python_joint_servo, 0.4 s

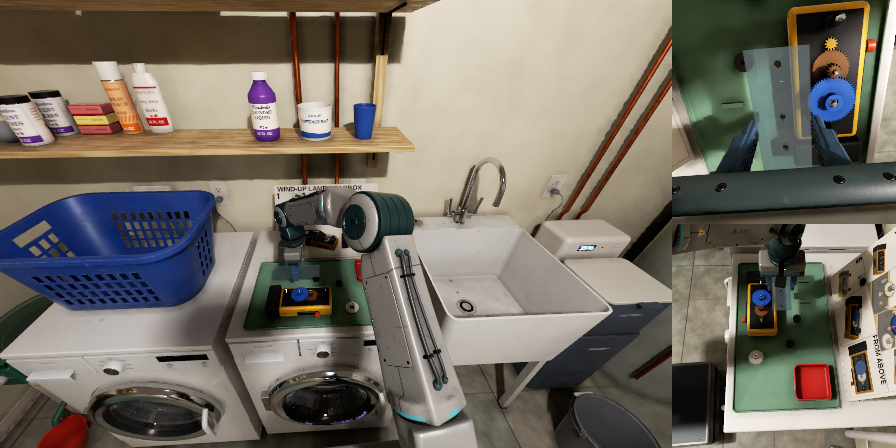R joints -5 46 26 79 -21 60 -52, 621 220 112, 0 0 -100, -100 4 0, 53. Torso joints 536. Base. Camera 11 142 715, 82 -7 -57, -9 -100 0
arm.servo_j([-0.094, 0.794, 0.460, 1.381, -0.370, 1.054, -0.915])
arm.gripper.move(0.053)
torso.move(0.536)
base.move(0.000, 0.000, 0.000)

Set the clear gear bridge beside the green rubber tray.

arm.servo_j([-0.191, 1.054, 0.427, 0.988, -0.401, 1.168, -0.958])
arm.gripper.move(0.043)
